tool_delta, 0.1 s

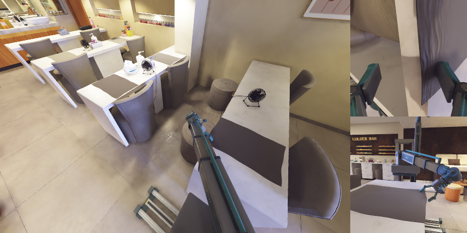R 250 794 482, 58 69 -42, 56 -72 -41, 74. Base. Camera 774, 0 74 68, 100 0 0

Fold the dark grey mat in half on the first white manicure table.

R500500491502500500480 B500500500
